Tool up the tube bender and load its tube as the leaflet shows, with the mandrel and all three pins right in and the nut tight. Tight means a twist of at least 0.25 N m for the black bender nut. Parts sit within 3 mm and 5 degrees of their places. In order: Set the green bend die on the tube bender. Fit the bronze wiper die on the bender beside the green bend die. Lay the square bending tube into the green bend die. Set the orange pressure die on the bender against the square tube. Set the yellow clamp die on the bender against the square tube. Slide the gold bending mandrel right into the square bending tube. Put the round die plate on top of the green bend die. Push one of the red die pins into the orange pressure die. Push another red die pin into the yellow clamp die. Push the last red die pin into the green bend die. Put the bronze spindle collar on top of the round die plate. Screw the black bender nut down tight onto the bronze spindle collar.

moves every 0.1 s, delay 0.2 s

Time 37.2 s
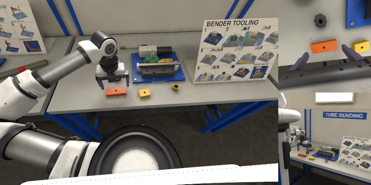C556 R468619335500600500599500514110e408568269 E496556

hold
R501508501
R501517501
R501520501
R500517501
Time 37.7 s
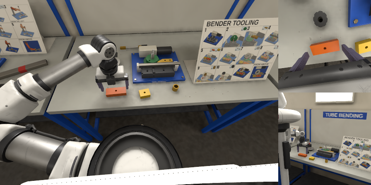C556 R468622335500600500599500512110e408569268 E496556

R500511500
hold
hold
R500499500500500500478
hold
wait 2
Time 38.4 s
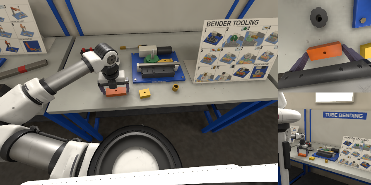C556 R468628335500600500599500513110e407572268 E496556

hold
hold
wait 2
R502489501
R507479503
R523474512
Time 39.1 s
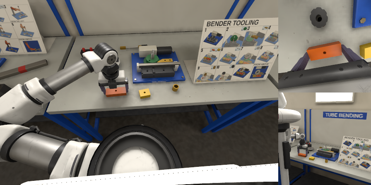C556 R468628335500600500599500512102e407572268 E496556

R540475520500501500500
R552479526
R557482528501501500500
R559483528501502499500
R558482528
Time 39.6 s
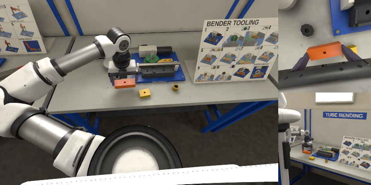C556 R483617342500600499599500512102e414565285 E496556

R558482528500501499500
R558483528500501500500
R557484527501502500500
R553487525501502499500
R539497519
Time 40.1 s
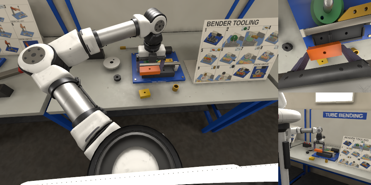C556 R513610357500600499600500509102e435558314 E496556

R524508512
R510508506
R503502502
hold
hold
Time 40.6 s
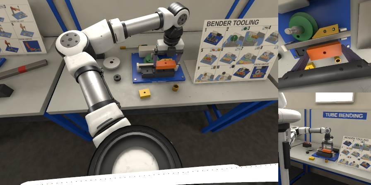C556 R532610365501600499600499507102e451558326 E496556

hold
R498504500
R498509500
R498510500
R499508500
R500506500
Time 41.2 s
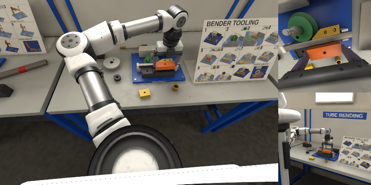C556 R531612366501600499600499508102e450559326 E496556

R500505500
R500504499
R500503498
hold
R500500499500500500500
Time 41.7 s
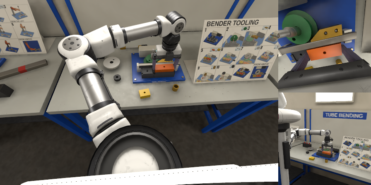C556 R531617366501600499600499508102e450561326 E496556

hold
hold
R499502500500500499510
hold
hold
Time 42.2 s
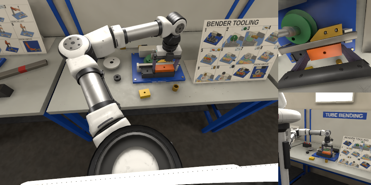C556 R531617366500600499600500507102e450561326 E496556

hold
R500492499
R500478498
R491472488501499500500
R476477471501496500500
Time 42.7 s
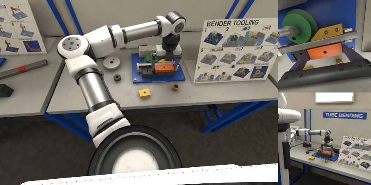C556 R531615365501600499600499507110e450561326 E496556

R465491458500494500462
R461505452499494501500
R460515450499494501500
R460519451499493500500
R467521459499494500500
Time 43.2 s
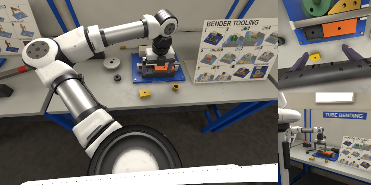C556 R516610347500600500599500515110e435556314 E496556

R479524473
R490520486499499501500
R496510495
hold
R500500500
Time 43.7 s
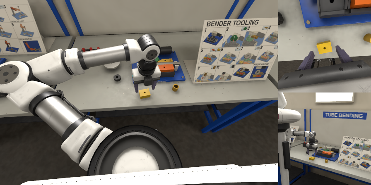C556 R504620332500600500598500522072e421562298 E496556

hold
R500505500
R501513500
R501519500
R500520500500499500500
R500515500
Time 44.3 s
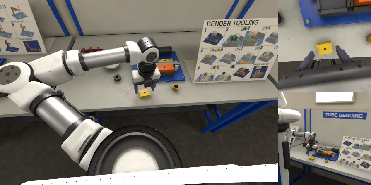C556 R504622332500600500598501522072e421563298 E496556

hold
hold
R500500500
R500500500501500500466
hold
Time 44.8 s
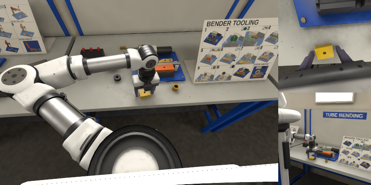C556 R504628332500600500597500523072e421566299 E496556

hold
hold
hold
hold
hold
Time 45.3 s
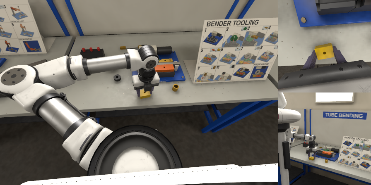C556 R504628332500600500597500523052e421566299 E496556

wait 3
R500491501
R501481504
R502473516499502499500
R504470530499505499500
R505471542500506500500
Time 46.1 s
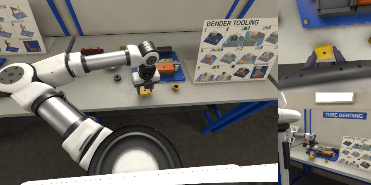C556 R504624333500600500597500522052e421564299 E496556

R506473548500506500500
R507475549500507500500
R506479546500507500500
R504492534501505500500
R503504521
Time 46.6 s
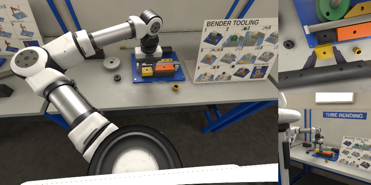C556 R507610356500600499599500511052e429559308 E496556

R501507510
hold
hold
hold
R501504499500501500500
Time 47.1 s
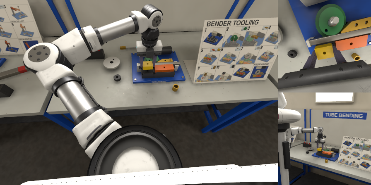C556 R508611364501600499600500508052e434559313 E496556

R501510499
R501511499
R501508499
R501506499
R500506500
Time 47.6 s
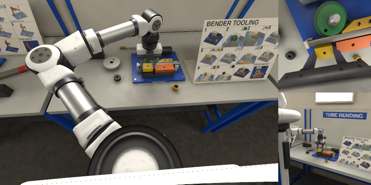C556 R508614364501600499600499507052e434561314 E496556

R500505500
R500504499
R500502499
hold
R500500499499500500500
